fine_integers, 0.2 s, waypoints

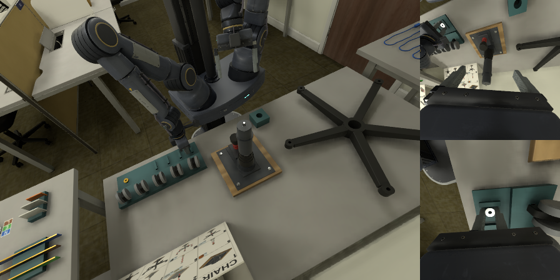R 201 -339 702, 0 0 -100, 98 -20 0, 21. L 282 -70 1014, 43 -29 -85, 55 83 0, 110. Base. Camera 737 -421 1426, -56 22 -80, 57 80 -18
20119,-33920,70163,-24305,-19884,-6,2103,28153,-6958,101366,7528,24943,-2191,10974,0,0,0

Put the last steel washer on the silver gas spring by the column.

20021,-33921,70899,-24330,-19880,-9,1931,28152,-6954,101372,7528,24946,-2190,10950,11,0,1
